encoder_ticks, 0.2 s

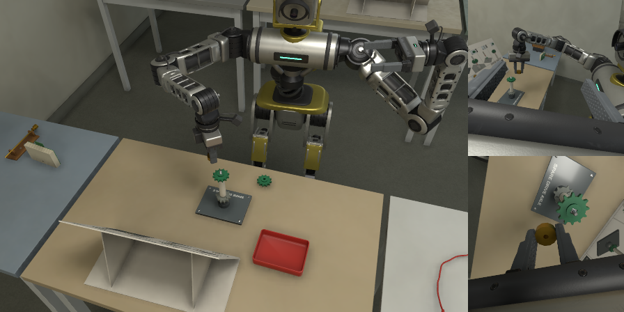R joints 96 35 -82 84 -87 102 -73, 501 -178 202, 1 0 -100, 84 54 1, 27. L joints 47 48 23 115 -48 88 -13, 300 237 470, 17 -98 -7, -98 -16 -7, 110. Torso joints 417. Base. Camera 1282 129 1070, -66 -20 -72, -24 97 -5
3138,2451,1119,3008,1061,3208,1213,27,2587,2596,2306,3356,1497,3047,1900,110,417,0,0,2048

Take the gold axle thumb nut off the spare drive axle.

3106,2510,1123,3077,1054,3191,1422,22,2583,2595,2309,3357,1497,3047,1900,110,418,0,0,2048
